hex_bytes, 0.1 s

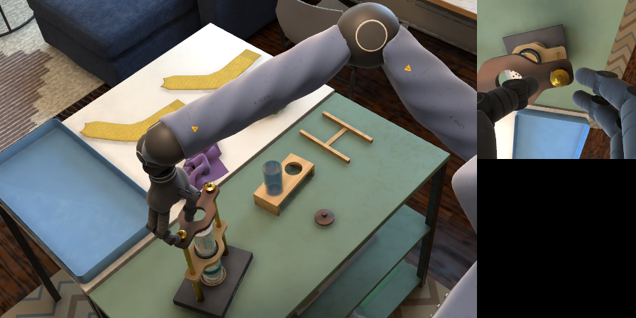R -279 1212 918, 1 100 0, -63 1 -78, 41, tips 0 -32 177, 15 31 178, -15 31 178. Camera 1576, -8 73 67, 99 11 0

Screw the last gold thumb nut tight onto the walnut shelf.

8008008008047FB607BAA800800800800800800800800800
